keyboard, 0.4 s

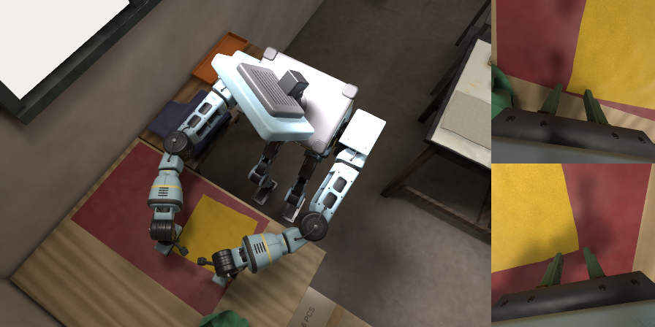R -283 1324 287, -2 100 -3, -45 -4 -89, 39. L -74 1322 179, -2 100 -3, 45 4 89, 41. Base. Camera 1364, 0 90 44, 100 0 0

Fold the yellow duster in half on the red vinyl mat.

R> d2 f25 s2 i3 e2 l2 x3 L> d7 f26 s2 i3 e2 l2 x5
